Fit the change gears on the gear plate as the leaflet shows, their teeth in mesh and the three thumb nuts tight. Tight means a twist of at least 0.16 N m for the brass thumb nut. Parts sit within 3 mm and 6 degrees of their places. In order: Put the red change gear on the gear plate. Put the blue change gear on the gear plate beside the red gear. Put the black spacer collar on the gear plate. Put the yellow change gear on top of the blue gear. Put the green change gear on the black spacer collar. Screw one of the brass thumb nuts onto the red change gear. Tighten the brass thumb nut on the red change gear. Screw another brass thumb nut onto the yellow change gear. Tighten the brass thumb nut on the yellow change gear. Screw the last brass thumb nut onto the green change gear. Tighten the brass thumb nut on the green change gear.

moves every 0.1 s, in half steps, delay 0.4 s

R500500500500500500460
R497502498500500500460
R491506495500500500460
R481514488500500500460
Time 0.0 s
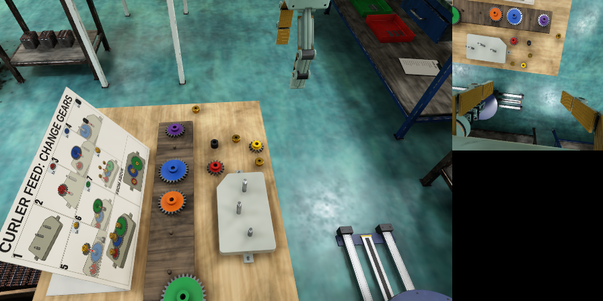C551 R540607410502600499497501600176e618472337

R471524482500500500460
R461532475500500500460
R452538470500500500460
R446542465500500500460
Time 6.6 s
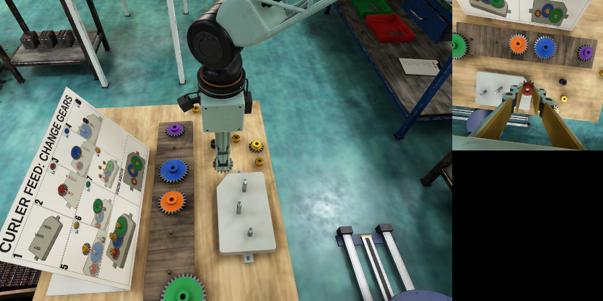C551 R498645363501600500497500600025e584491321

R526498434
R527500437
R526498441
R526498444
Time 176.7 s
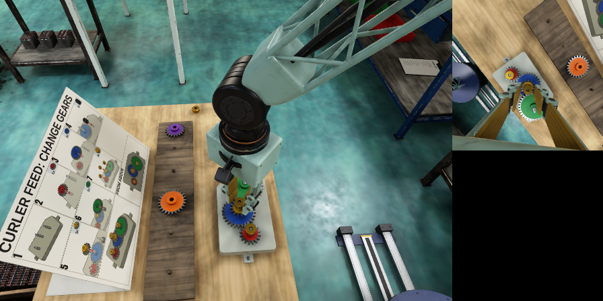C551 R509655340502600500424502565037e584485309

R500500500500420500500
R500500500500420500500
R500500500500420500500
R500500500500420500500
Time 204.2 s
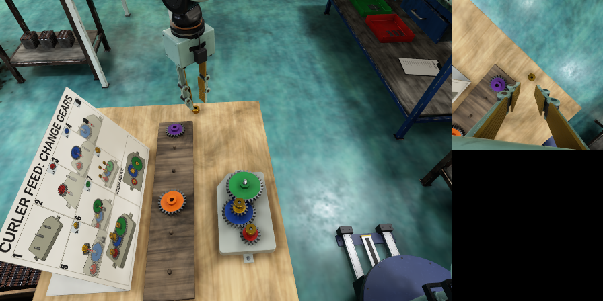C551 R475656436500600499579501561042e568525378

R500498484 B500492500
R503500487 B500494500
R503500490 B500495500
R501500493 B500496500
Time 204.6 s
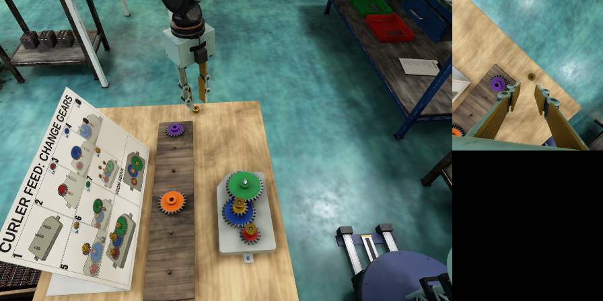C551 R475657435500600499579501561042e568522380

R499500494 B500497500
hold
hold
R500500500
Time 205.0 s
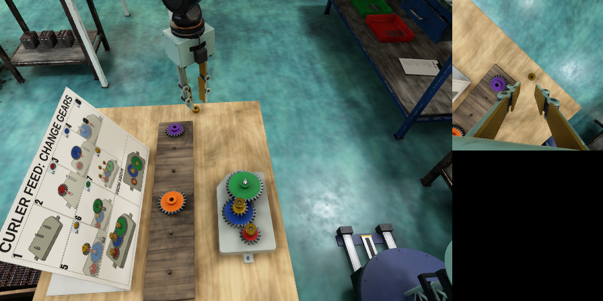C551 R475657435500600498579501561042e567520382

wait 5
R500502503500494500500
R498506506500488500500
R496510512500484500500
R494514518500478500500
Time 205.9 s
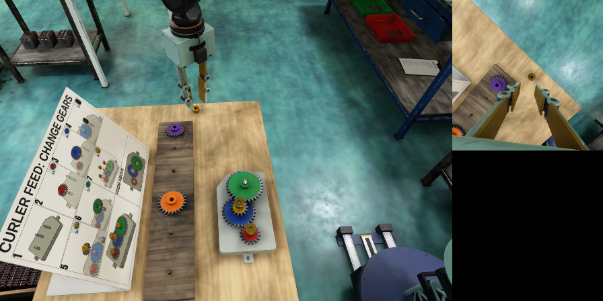C551 R475656435500600498579501561042e567520382

R494518521500476500500
R495522522500476500500
R494526521500476500500
R494526518502476501500
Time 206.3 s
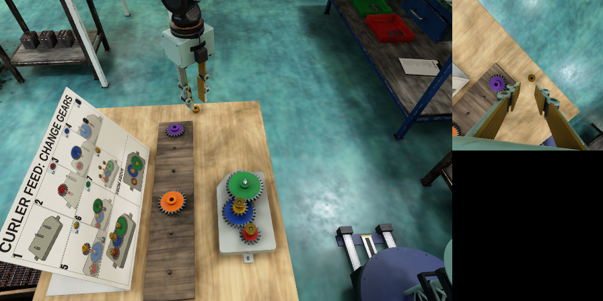C551 R474658437500600498574501567042e567521383

R494526511502476501500
R498524506502476501500
R498522503502476501500
R500522500502476501500
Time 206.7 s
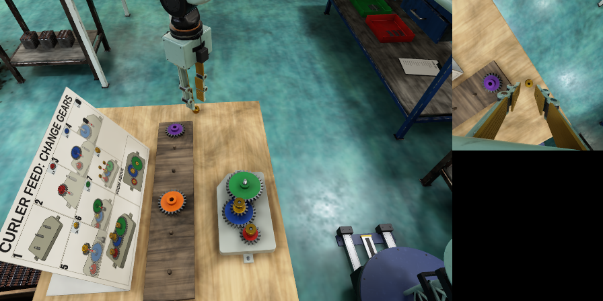C551 R473662441501600498561501579042e565528386

R500520500500476500500
R500516500500476500500
R500512500500480500500
R501508498500488500500
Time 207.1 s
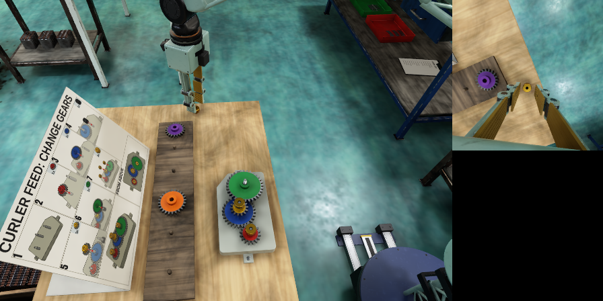C551 R473667443501600498545501589042e564532388

R500502500500494500500
R500500500
hold
hold
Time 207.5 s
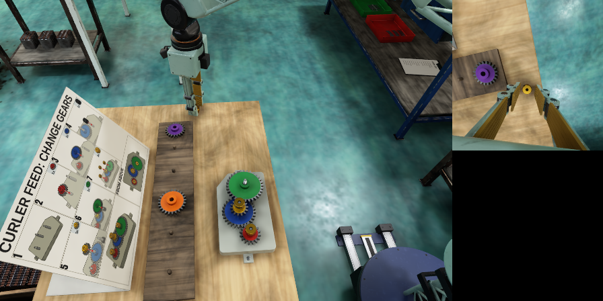C551 R473671443502600498529501596042e563534388

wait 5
R500500500500500500474
hold
hold
hold
hold
